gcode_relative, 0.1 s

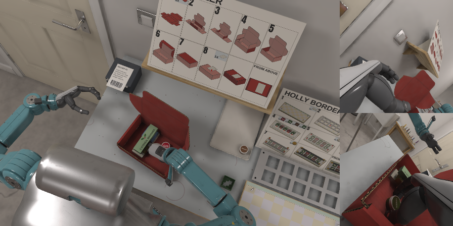R 356 -38 879, 19 -3 -98, 15 99 0, 42, tips 15 18 124, 21 76 125, 4 74 125. L 382 264 1041, -6 -100 -1, -100 6 0, 60, tips 15 -10 124, 21 -84 125, 4 -84 125. Base. Camera 9 -245 2281, 35 17 -92, 44 -90 0

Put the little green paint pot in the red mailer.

T1 G91 G1 X-0.1 Y-0.2 Z10.3 A0.0 B0.0 C0.0 S44.3
T2 G91 G1 X0.0 Y0.0 Z0.0 A0.0 B0.0 C0.0 S60.5
